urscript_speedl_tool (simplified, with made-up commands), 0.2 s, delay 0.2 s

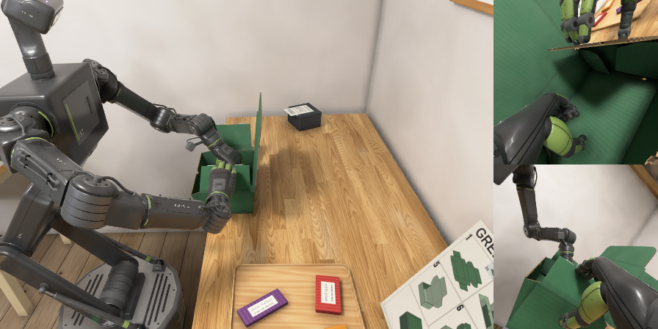R -110 638 865, 3 70 71, 3 -72 70, 83, tips 15 -2 124, 21 97 126, 5 95 125, -13 96 121, -28 96 106. L -91 725 1011, 1 100 0, -90 1 44, 38, tips 15 -22 124, 21 -74 125, 4 -77 125, -12 -79 122, -27 -81 109. Base. Camera 1543, -2 55 84, 100 5 0

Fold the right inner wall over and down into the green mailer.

right: speedl(in_tool([0.001, 0.001, 0.025, 0.46, 0.01, -0.01]), a=5)
right: rq_move(106)
right: set_thumb([0.000, 0.044, -0.001])
right: set_index([0.001, -0.023, 0.000])
right: set_middle([0.004, -0.021, -0.001])
right: set_ring([0.000, -0.006, 0.000])
right: set_little([0.000, 0.000, 0.000])
left: speedl(in_tool([0.000, 0.000, 0.000, 0.00, 0.00, 0.00]), a=5)
left: rq_move(137)
left: set_thumb([0.000, 0.000, 0.000])
left: set_index([0.000, 0.000, 0.000])
left: set_middle([0.000, 0.000, 0.000])
left: set_ring([0.000, 0.000, 0.000])
left: set_little([0.000, 0.000, 0.000])
set_base([0.000, 0.000, 0.00])
